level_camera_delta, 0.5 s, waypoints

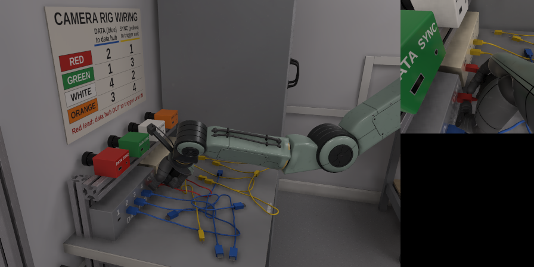R -130 475 805, -59 81 2, 34 23 91, 7, tips 22 38 128, 24 76 130, 8 53 90, -13 48 79. Camera 512, 0 36 93, 100 0 0

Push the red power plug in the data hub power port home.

R501500500500499500493t500504501i500495501m499500500r500500500
